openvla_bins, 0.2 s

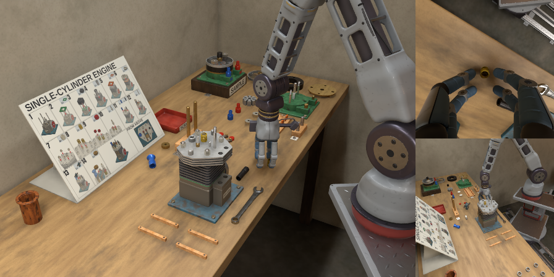R 176 65 1319, 0 85 52, 0 52 -85, 30, tips 18 -23 147, 18 23 147, -18 23 146, -18 -24 147. Base. Camera 761, 0 -86 -52

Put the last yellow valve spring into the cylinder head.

128 128 128 128 128 128 57 128 130 128 128 126 128 128 127 128 128 130 128 128 128 128
